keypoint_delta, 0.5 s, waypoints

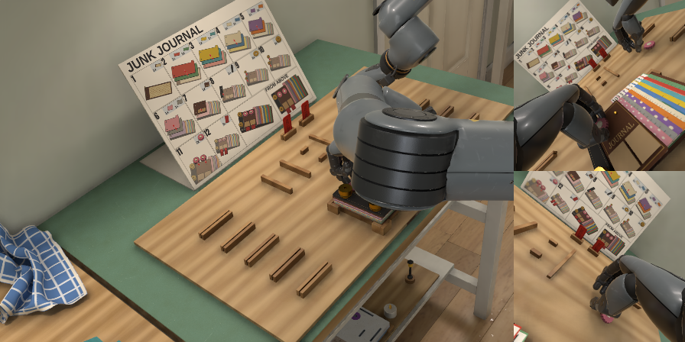R 141 734 1110, -1 100 0, -72 -1 69, 14, tips 17 31 124, 25 62 124, 6 62 124, -13 40 67. L 88 719 873, 0 100 0, 62 0 -79, 17, tips 17 -28 124, 25 -61 124, 6 -62 125, -13 -41 61. Base. Camera 1581, -9 61 79, 99 14 0

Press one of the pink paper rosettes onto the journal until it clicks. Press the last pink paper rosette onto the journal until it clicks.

R499500500504501497498501503t500500500i500500500m500500500r500500500 L500499500490499512510499487t501493498i500501499m500502499r500499499 B500500500
